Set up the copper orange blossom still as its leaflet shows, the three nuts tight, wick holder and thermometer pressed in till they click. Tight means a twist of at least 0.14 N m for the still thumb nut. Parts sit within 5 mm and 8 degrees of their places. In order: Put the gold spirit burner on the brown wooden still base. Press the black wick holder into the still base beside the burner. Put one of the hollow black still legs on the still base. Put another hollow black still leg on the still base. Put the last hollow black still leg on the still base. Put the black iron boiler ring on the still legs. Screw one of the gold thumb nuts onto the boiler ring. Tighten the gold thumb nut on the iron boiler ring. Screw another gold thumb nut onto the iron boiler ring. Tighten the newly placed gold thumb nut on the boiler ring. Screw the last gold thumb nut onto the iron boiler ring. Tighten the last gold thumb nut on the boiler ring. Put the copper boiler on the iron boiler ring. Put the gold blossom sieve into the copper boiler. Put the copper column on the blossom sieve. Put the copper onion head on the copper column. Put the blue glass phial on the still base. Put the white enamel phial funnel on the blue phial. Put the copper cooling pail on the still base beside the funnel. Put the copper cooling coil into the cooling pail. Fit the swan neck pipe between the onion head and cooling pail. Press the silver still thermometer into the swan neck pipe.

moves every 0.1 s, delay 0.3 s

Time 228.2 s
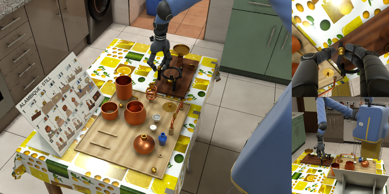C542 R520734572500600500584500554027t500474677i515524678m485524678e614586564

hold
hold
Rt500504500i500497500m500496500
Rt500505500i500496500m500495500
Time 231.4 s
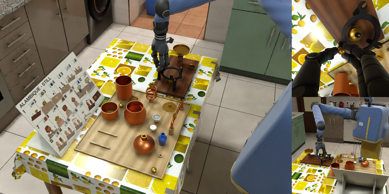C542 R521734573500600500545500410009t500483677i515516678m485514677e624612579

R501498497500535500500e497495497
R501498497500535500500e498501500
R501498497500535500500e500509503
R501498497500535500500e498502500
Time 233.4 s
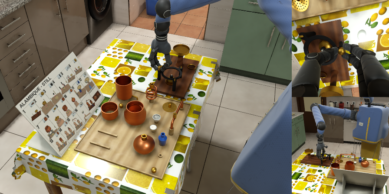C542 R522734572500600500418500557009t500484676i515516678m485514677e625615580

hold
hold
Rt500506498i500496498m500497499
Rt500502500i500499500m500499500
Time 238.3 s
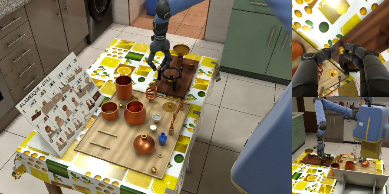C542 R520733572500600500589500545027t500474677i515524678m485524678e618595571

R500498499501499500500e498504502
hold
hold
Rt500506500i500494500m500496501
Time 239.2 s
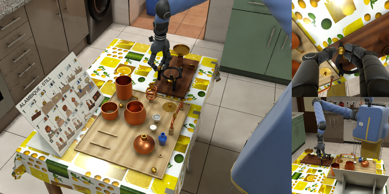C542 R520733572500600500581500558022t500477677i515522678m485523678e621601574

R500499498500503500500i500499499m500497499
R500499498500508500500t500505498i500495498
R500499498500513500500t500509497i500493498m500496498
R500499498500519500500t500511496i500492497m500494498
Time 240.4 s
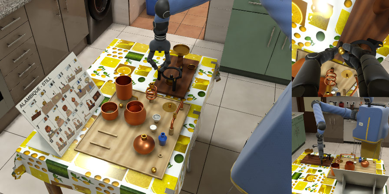C542 R520733572500600500600500491010t500483677i515516678m485515678e623607577

R501498498500535499500
R501498498500535500500
R501498498500535500500
R501499498500536500500e499501500
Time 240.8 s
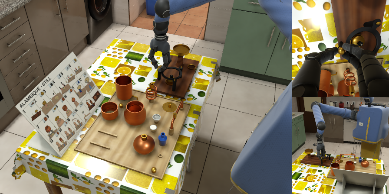C542 R520733573500600500581500441010t500483677i515515678m485515678e624612579

R501498498500536500500e497493497
R501498497500535500500e499500500
R502498497500535500500
R502498497500535500500i500495498e499503501
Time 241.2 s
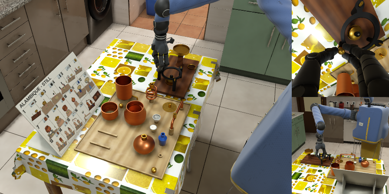C542 R521733573500600500538500408009t500483677i515515678m485515678e625615580

R501498497500535500500e497496498
R501498497500535500500e498501499
R501498497500535500500e500509502
R501498497500535500500e499502501
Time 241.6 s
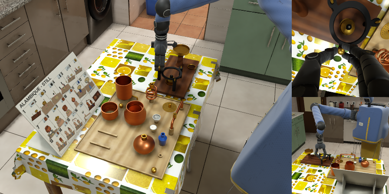C542 R521733573500600500485500401009t500483677i515514678m485515678e625615580

R501499497499535500500e497495498
R501499497500535500500e498501500
R501498497500535500500e500510503
R500499497500535500500e500509503
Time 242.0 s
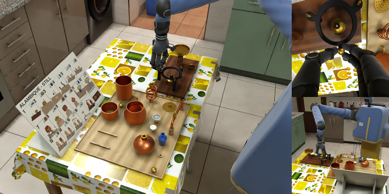C542 R522733573500600500436500423009t500483677i515514678m485515678e625614580

R500498497500535500500e497498498
R500498496500535500500e497497498
R499498497500535500500e499505501
R499498497500535500500e499508502
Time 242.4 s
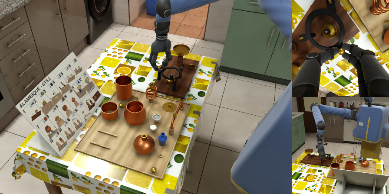C542 R522733573500600500405500467009t500483677i515515678m485515678e626615581

R499498497500535500500e498498499
R499498497500534500500e498497498
R499498497500532500500e499505501
R499498498500528500500e500509503
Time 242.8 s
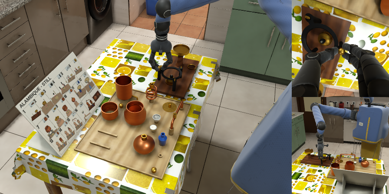C542 R522733572500600500402500522009t500483677i515515678m485516678e625615580

R499499498500521500500m500493497e500508503
R499498498500515500500e500507502
R500498498500510500500e500505501
hold
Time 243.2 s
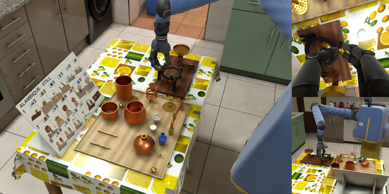C542 R522733572500600500424500565009t500484677i515515678m485516679e625615580

hold
hold
Rt500505498i500497499m500496498
Rt500499500i500499500m500499500
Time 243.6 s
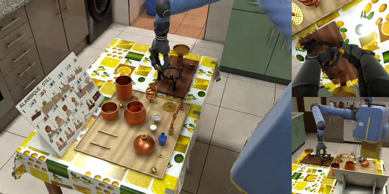C542 R522733572500600500435500576009t500484677i515515678m485516678e625616580

Rt500498500i500501500m500501500
Rt500497500i500503500m500503500
R500499499t500497500i500504500m500504500
Rt500493500i500508500m500508500
hold
Rm500503500
hold
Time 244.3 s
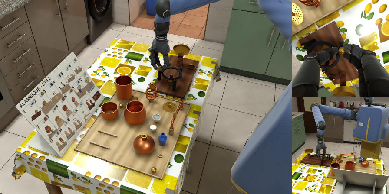C542 R522733572500600500435500576016t500480677i515518678m485519678e625616580

hold
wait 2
R500498498500494500500
R500498498500487500500
R500498499500480500500
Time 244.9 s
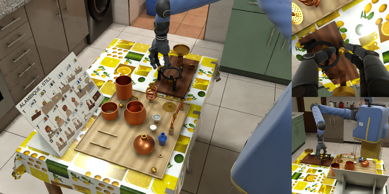C542 R522733572500600500435500576027t500475677i515524678m485525678e625616580

R500499500500473500500e499495498
R500499499500466500500e498492497
R500498499500460500500e498491497
R501498500500458500500e498490496
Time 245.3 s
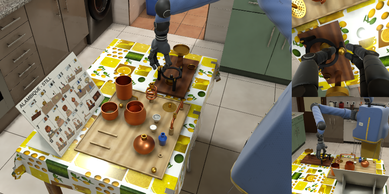C542 R522733572500600500422500563027t500475677i515524678m485525678e625615580

R501498500500458500500e498490496
R500498500500457500500e497491496
R499498500500457501500e496490495
R499498499500458500500e495490495
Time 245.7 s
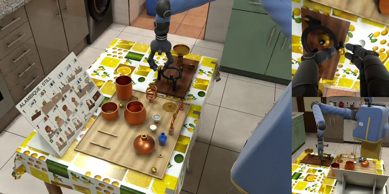C542 R522733572500600500400500509027t500475677i515524678m485525678e624610578

R500498499501457500500e494490494
R499498500500457500500e495489494
R500498499500458500500e494490494
R498498499500458501500e494489493
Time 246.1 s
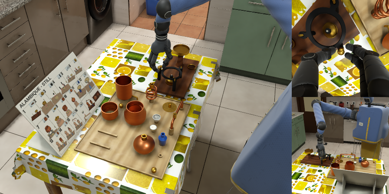C542 R522733572500600500416500446027t500475677i515524678m485525678e623605576

R499499499500457500500e493490492
R500499499500457500500e492490492
R499498499500458500500e492489492
R499498498501458500500e492489492
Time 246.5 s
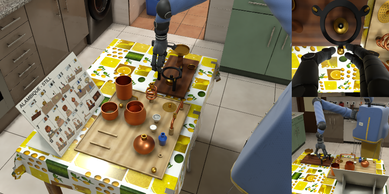C542 R521733573500600500466499406027t500475677i515524678m485525678e621598573

R499498498501458501500e492489491
R499498498500459500500e494493494
R499498498500459500500e497503501
R499498499500460500500e502510506
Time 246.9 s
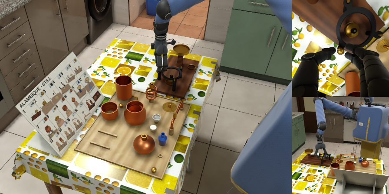C542 R521733573500600500532500405027t500475677i515524678m485525678e617592569

R500499499500460500500e501508504
R500499498500459500500e497501499
R499498497500460500500e498504501
R499498497500460500500e498503501
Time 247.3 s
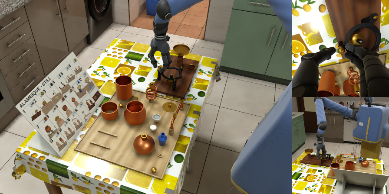C542 R520733573500600500582500442027t500475677i515524678m485525678e617591568

R500499498500460500500e499504502
R500498498500463500500e504514509
R501500498500468500500e508525516
R501499499500475500500e508525515
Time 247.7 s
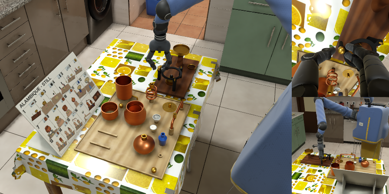C542 R520733572500600500600500502027t500475677i515524678m485525678e616591567

R500499499500482500500e505521511
R500499498500489500500e502515507
R500499498501495500500
hold
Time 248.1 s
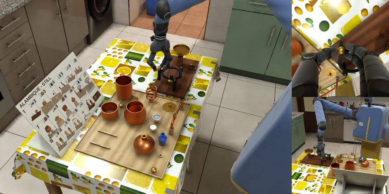C542 R520733572500600500589500546027t500475677i515524678m485525678e620598572

hold
R500498499t500502500i500498500m500498500
Rt500506500i500494500m500494500
hold
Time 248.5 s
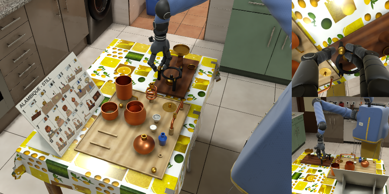C542 R520733572500600500581500558027t500475677i515524678m485525678e620601574

Rt500506500i500494500m500494500
Rt500506500i500494500m500494500
Rt500506500i500494500m500494500
Rt500501499i500499499m500497499
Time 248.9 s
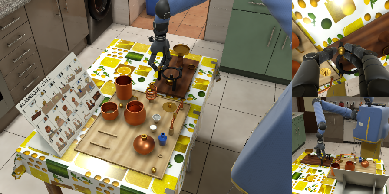C542 R520733572500600500581500558018t500479677i515520678m485520679e620601574

R500499499500503500500t500504498i500496498m500497498
R500499499500508500500t500507496i500494497m500495497
R500498498500514500500t500509497
R500498498500520500500t500507498m500497499
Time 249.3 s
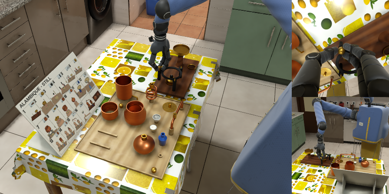C542 R520733572500600500581500558011t500483678i515517679m485516679e620601574

R500498499500526500500
R500498499500531500500t500507497m500497499
R500498499500535500500i500494498m500496499
R501498499500535500500t500508497i500493498e502511504
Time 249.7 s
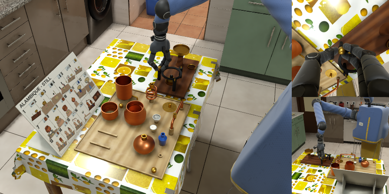C542 R520733572500600500590500544010t500483677i515517678m485515678e621604575

R501498499500535500500t500509497m500495499
R501497499500534500500
R501498499500534500500m500496499
R500498499500535500500
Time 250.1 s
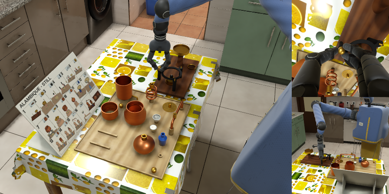C542 R520733572500600500599500489010t500483677i515516678m485514678e623608577

R500498499500535500500e499510503
R501498499500536500500
R501498498500535499500e499507502
R501498498500535499500e497497498
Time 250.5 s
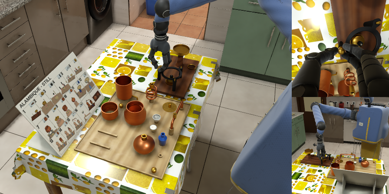C542 R520733573500600500580500440009t500483677i515516678m485514678e624613579

R501498498500535500500e498497499
R501498498500535500500e501506502
R501498498500535500500e500507502
R501498498500535500500e498497498
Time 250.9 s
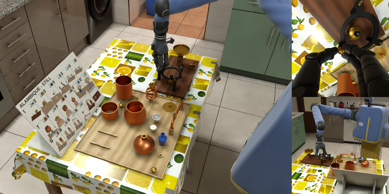C542 R521733573500600500537500407009t500483677i515516678m485514678e624614580

R501498497500535500500e498497499
R501498497500535500500e500506502
R501498497500535500500e501511503
R501498497500535500500e499502500
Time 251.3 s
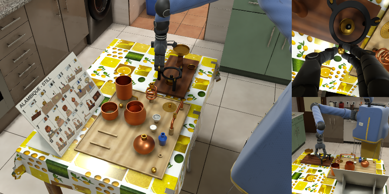C542 R521733573500600500484500401009t500483677i515516678m485514678e625614580

R501498497500535500500e497496498
R501498496500535500500e498502500
R501498496500535500500e500509503
R500498496500534500500e498501500
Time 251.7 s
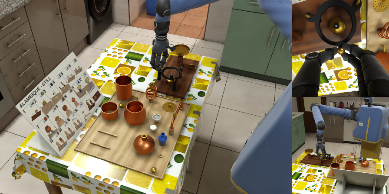C542 R522733573500600500435500424009t500483677i515515678m485514678e626615580

R500498496500535500500e496495497
R500498496500535500500e498502500
R500498497500535500500e500509503
R499498497500535500500e498501499
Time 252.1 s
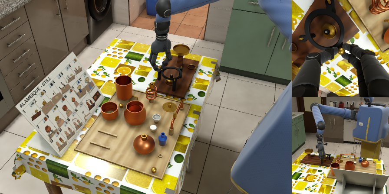C542 R522733573500600500405500468009t500483677i515515678m485514678e626614580

R499498497500534500500e496496497
R499498497500534500500e498502500
R499498497500531500500e499508503
R499498497500527500500e500510503
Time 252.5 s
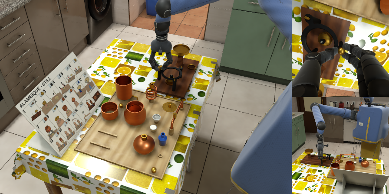C542 R522733572500600500403500523009t500483677i515516678m485515678e625614580

R499498497500521500500e500508502
R499498498500515500500e500507502
R499498499500509500500e499505501
hold
